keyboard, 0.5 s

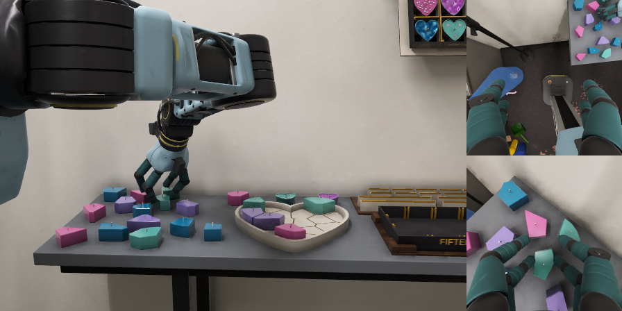R -166 310 1056, -30 87 40, 80 0 60, 41, tips 19 -29 131, 19 28 131, -19 22 132, -19 -22 132. L -519 -17 790, 4 98 19, 98 0 -19, 112, tips 19 66 131, 19 -66 131, -19 -66 131, -19 66 131. Base. Camera 1197, 0 22 98, 100 1 0

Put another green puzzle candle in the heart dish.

R> d14 r44 s4
